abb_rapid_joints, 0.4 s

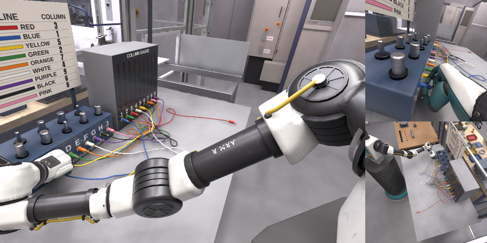R joints 41 21 41 -41 -91 133, 483 -601 42, 16 -50 -85, -73 -64 24, 3, tips 18 34 107, 18 59 108, 7 45 63, -10 43 56, -22 42 51. Torso joints 370. Base. Camera 324 -16 515, -36 -80 -48, -93 37 8
MoveAbsJ [41.1,21.2,40.8,-41.0,-90.7,132.9], vmax, fine, tool0;
g_MoveTo 3.3;
Set_thumb [17.6,33.5,106.6];
Set_index [18.4,58.5,108.3];
Set_middle [6.6,45.2,62.5];
Set_ring [-10.0,42.9,55.8];
Set_little [-21.7,41.5,51.2];
Set_torso [370.0];
Set_base [0.0,0.0,0.0];

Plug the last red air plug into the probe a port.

MoveAbsJ [36.3,21.9,52.7,-38.4,-95.0,126.2], vmax, fine, tool0;
g_MoveTo 11.3;
Set_thumb [17.7,28.0,106.4];
Set_index [17.4,66.5,107.3];
Set_middle [6.6,43.8,71.5];
Set_ring [-10.0,40.3,63.5];
Set_little [-21.7,39.5,56.2];
Set_base [0.2,-0.1,0.0];
